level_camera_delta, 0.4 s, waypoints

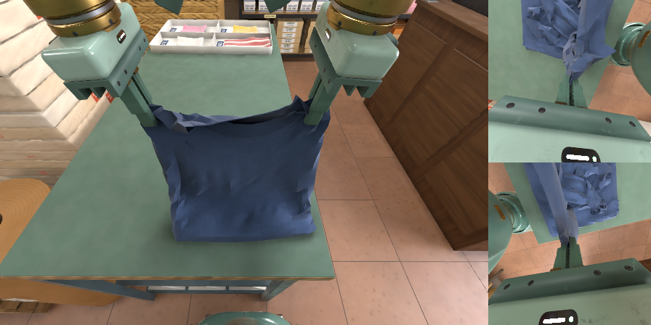R 103 190 241, -9 99 7, 0 -7 100, 3. L -142 190 238, 9 99 6, 0 6 -100, 4. Base. Head 0 52. Camera 1279, 0 79 62, 100 0 0

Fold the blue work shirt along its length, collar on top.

R499527529496500500497 L499527528496500501498 B500500500 E500500
